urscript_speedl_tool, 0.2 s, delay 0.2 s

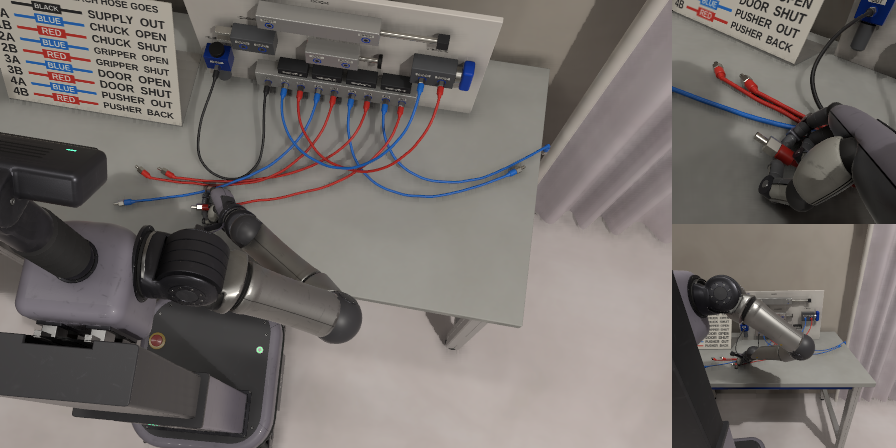R -323 1501 510, -61 79 -2, -3 0 100, 6, tips 14 26 90, 15 53 92, 6 36 62, -8 34 55. Base. Camera 2281, -2 95 30, 100 2 0

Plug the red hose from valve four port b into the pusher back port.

speedl(in_tool([0.000, 0.000, 0.000, 0.00, 0.00, 0.00]), a=5)
rq_move(245)
set_thumb([0.005, 0.016, 0.000])
set_index([0.000, 0.000, 0.000])
set_middle([0.000, 0.000, 0.000])
set_ring([0.000, 0.000, 0.000])
set_base([0.000, 0.000, 0.00])
